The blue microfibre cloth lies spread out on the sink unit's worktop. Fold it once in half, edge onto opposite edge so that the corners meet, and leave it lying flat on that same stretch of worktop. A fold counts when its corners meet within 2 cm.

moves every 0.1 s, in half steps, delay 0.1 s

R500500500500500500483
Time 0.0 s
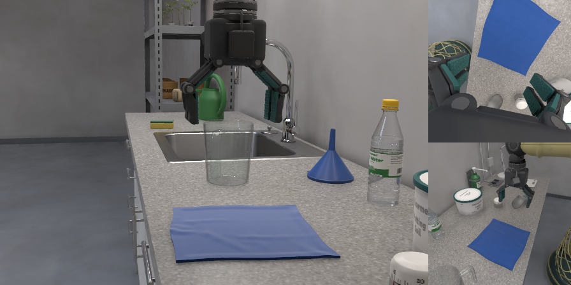C510 R506523423499600500598501520112e388466404

R489508504500502500500
R475520514500504500500
R475520514e476526512
R486510505e484530521
R497502500e495532526
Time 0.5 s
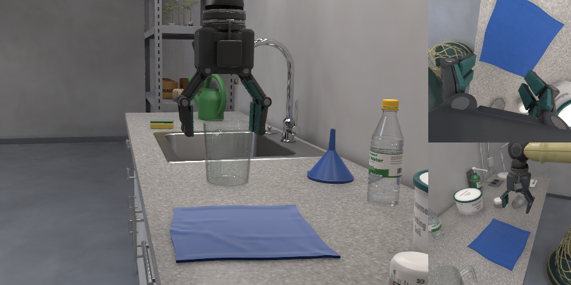C510 R502526426499600499598501518095e384469405

Re498534529
R496502502500502500472e496540532
R478524513500504500500e478558533
R454550525500506500460e455568526
R442566531500508500479e444590531
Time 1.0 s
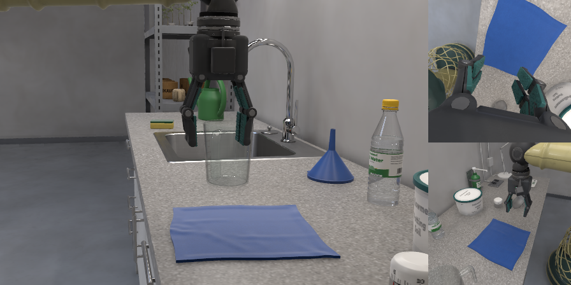C510 R499530427499600500599501516058e381480413

R443572529500508500490e446622545
R451576525500506500500e456628542
R459576524500504500500e465626536
R464568518e476614529
R475556514500502500500e482582517
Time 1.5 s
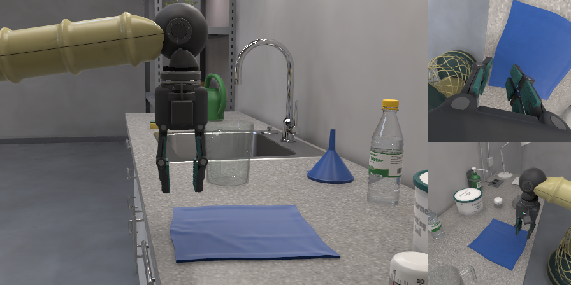C510 R486550435500600500599500510039e368511423

R484538508e488552509
R493514502502500501497e496524505
Re502502501
hold
hold
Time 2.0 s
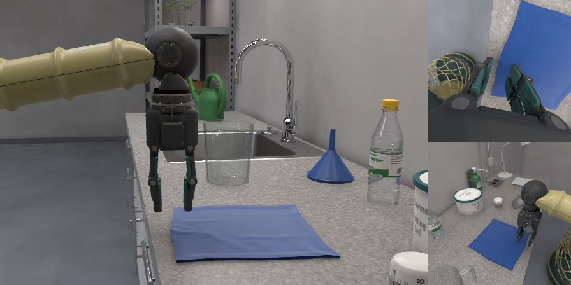C510 R483556436500600500600500510036e365524426

R498500499
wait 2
R500522500e501520506
R500544500e498540509
R502554501e498544509
R500548500e501544508
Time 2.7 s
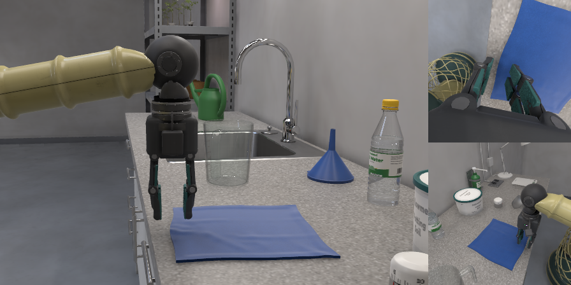C510 R483561436500600500600500509036e365528427

R498536499e496534505
R498524499e496522502
R498512499e499514502
R500512500e499510502
hold
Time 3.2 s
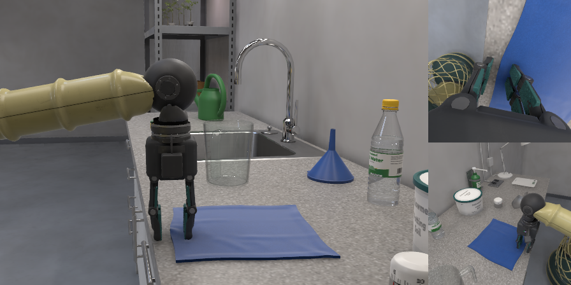C510 R483568436501600501600499510037e365535428

hold
R504508501498502503490
R509506502498502503480
R512506501
R508506499500500503491
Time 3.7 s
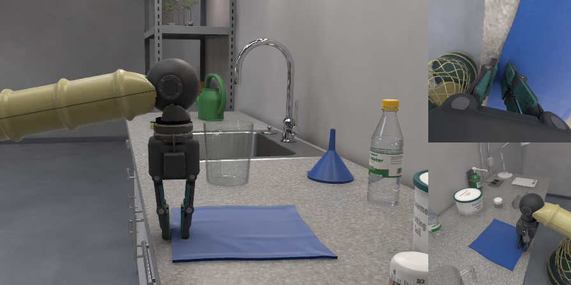C510 R484568437501600500600499509016e366535428

R510506500
R510504500499500502495
R509506502500500500495
R507504500
hold
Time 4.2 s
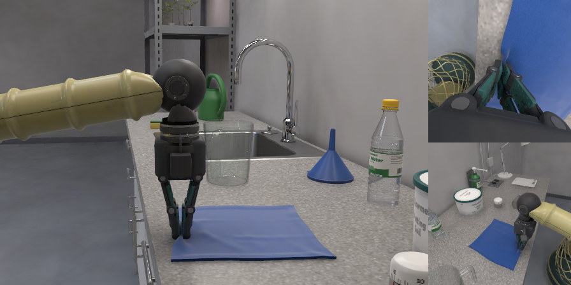C510 R486568437500600500600499509004e368535429

R504502501
R509488502499500502490
R516474502
R526462502
R532456501499500504500
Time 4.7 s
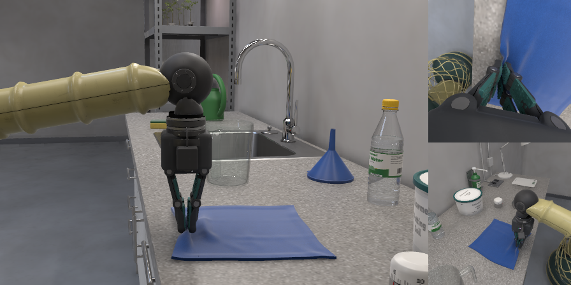C510 R489565437500600500600500509004e371532430

R533464502497500508500
R529474502497500508500e540458510
R516486502e523468502
hold
hold
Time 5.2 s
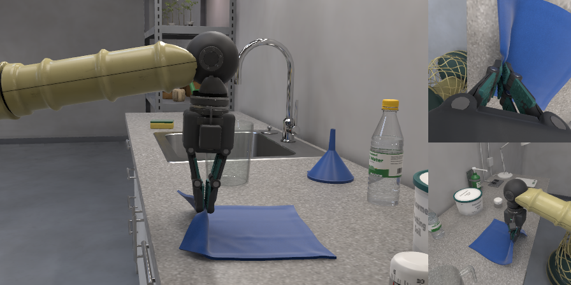C510 R496558437495600498599505509004e380522433

hold
hold
hold
hold
hold
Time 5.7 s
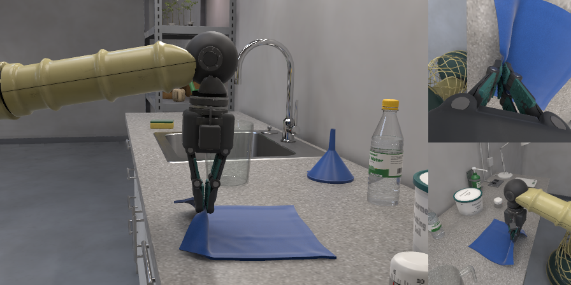C510 R496558438495600498599505509004e380523433

hold
R517488500499500502500
R539480502
R560482503499500504500e562440507
R574488505498500509500e578424506
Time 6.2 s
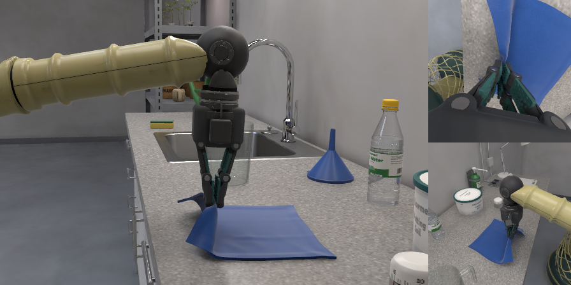C510 R502555438495600497599506509004e384520434

R580496503497502510500e592422504
R582512507496502512500e599438505
R581520509495500514500e604456505
R580524507495500514500e606454499
R578528506495500514500e606466499
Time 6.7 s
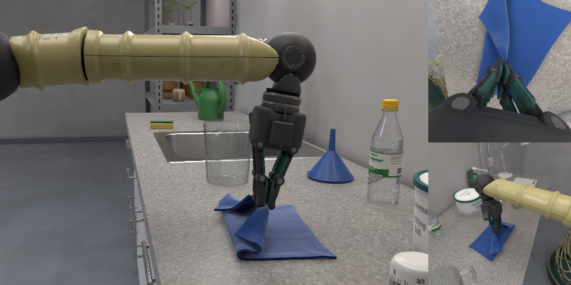C510 R523557440483598492598518508004e410503436

R572528504496500512500
R559528505497500510500
R542520504498500509500
R522508501
R506500499
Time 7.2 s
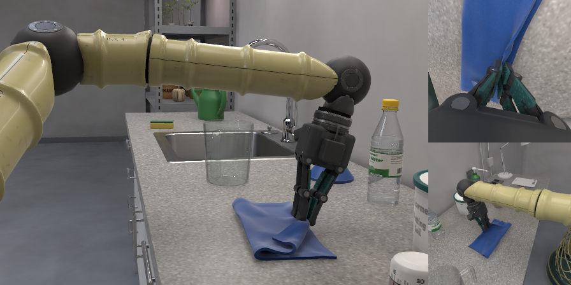C510 R540564441473596489596528507004e434500437

hold
hold
hold
R498500499
hold
hold
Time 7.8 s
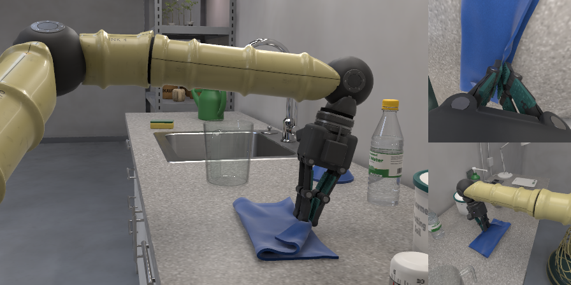C510 R540564441473596490596528507004e435500437

R498498499500500500514
hold
hold
hold
R500500500500500500506
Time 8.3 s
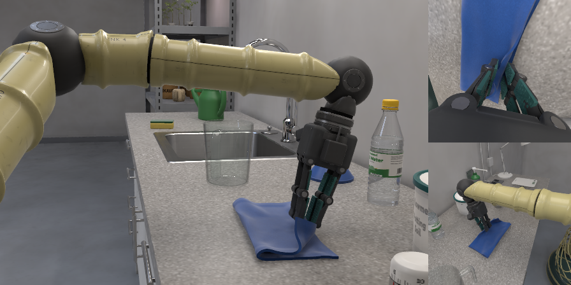C510 R540564441473596490596528507018e435500437

R506490499
R514476501500500497510
R519462502501500496500
R514456501502500494514
R508450499503500492500
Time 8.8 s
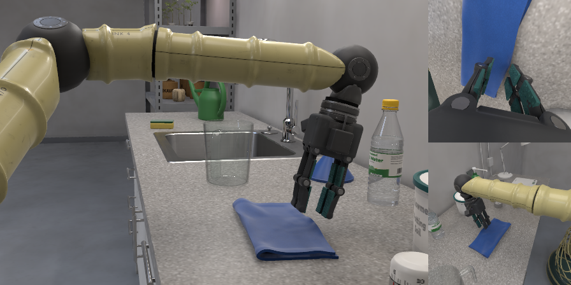C510 R543559442475596490596526507038e437499436

R501446498503500492524
R497438500504500491500
R496432499505500486537
R490428497508500483500
R484424498509502482531
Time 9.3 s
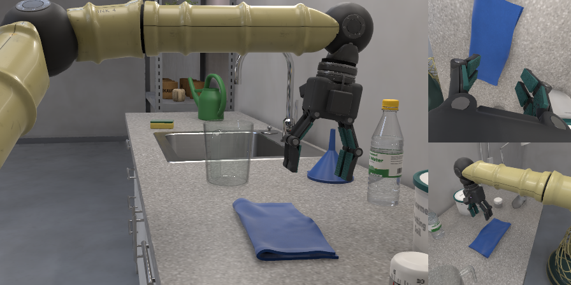C510 R543543441485599494598516508092e433493433

R484432495506502482500
R485450496505500486500
R490472500503500492500
R496488499
hold
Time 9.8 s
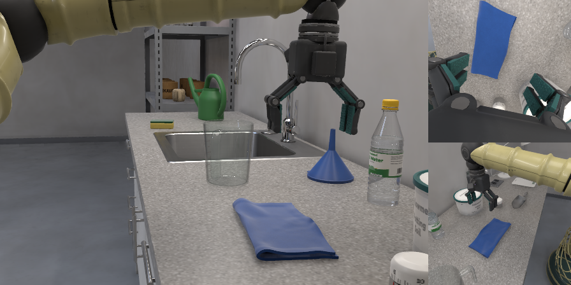C510 R540529441497600499600503508112e423488430

hold
hold
hold
R498498499
hold
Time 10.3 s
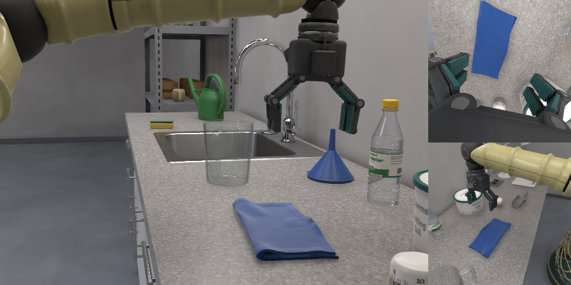C510 R540529441497600499600503508112e423488430

hold
hold
hold
hold
hold
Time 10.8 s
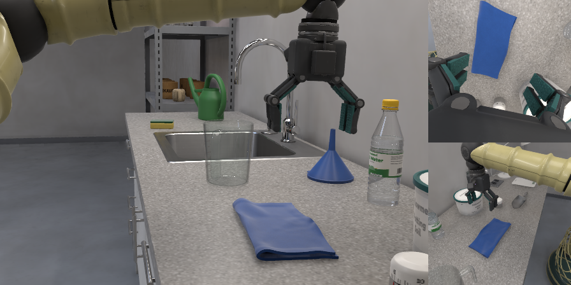C510 R540529441497600499600503508112e422488430

done
